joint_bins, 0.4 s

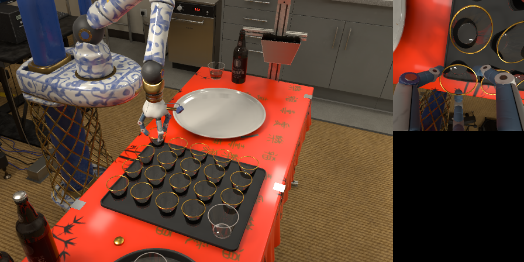R joints -22 48 -44 132 76 33 24, 375 -99 82, 0 0 -100, -31 -95 0, 60, tips 0 -39 146, 33 19 146, -33 19 146. Torso joints 576. Base. Camera 913 -1038 865, -30 75 -58, 92 38 1

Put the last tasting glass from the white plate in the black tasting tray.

140 140 141 124 150 123 108 78 128 128 128 128 128 128 128 128 128 128 128 128 128
